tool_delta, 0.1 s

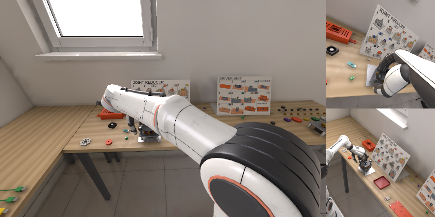R -135 470 516, 0 100 1, 38 -1 93, 57, tips 21 30 177, 34 103 178, 10 113 178, -14 57 92, -30 55 83. Base. Camera 585, 0 56 83, 100 0 0

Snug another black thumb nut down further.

R498503485501500501503t499501500i499501500m498506501r500500501l500500501 B500500500
